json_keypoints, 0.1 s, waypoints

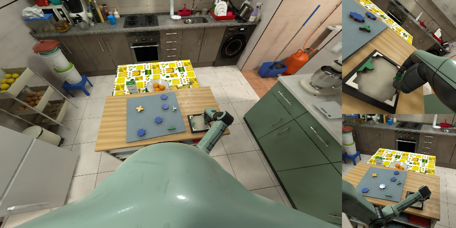R 556 -291 52, 2 0 -100, 100 8 2, 5, tips 19 38 149, 22 71 150, 8 54 76, -14 51 67. Camera 100 -2 847, 54 -1 -84, -2 -100 0
{"arm": {"points": [553.6, -291.5, 172.4, 543.4, -292.3, 52.2, 568.7, -290.3, 52.7], "thumb": [19.5, 38.0, 148.6], "index": [21.8, 71.2, 150.0], "middle": [8.3, 53.7, 76.1], "ring": [-13.8, 51.4, 67.3]}}

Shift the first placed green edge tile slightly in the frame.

{"arm": {"points": [554.1, -290.7, 170.9, 546.7, -291.3, 50.8, 566.6, -290.2, 51.2], "thumb": [20.8, 50.6, 145.2], "index": [23.3, 59.3, 146.3], "middle": [8.3, 53.2, 76.4], "ring": [-14.3, 52.3, 67.1]}}
